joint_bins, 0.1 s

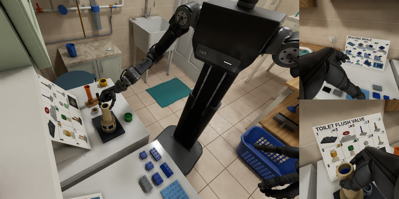R joints -6 31 -10 112 -7 -50 105, 525 -285 1042, 64 40 -66, 54 -84 0, 22, tips 11 15 104, 11 62 105, 5 38 53, -8 36 47, -19 35 43. L joints -6 70 15 131 66 -59 71, 463 282 1257, 22 -61 -77, -94 -34 1, 81, tips 13 10 103, 18 -89 104, 3 -90 105, -11 -90 102, -24 -88 86. Torso joints 938. Base. Camera 749 148 1581, -56 -42 -71, -67 74 9

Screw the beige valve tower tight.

128 128 128 128 128 128 128 25 128 128 128 129 127 127 128 128 128 128 128 128 128 128 128 128 128 128 128 128 128 128 255 128 128 128 128 128 128 128 128 128 128 128 128 128 128 128 128 128 128 128
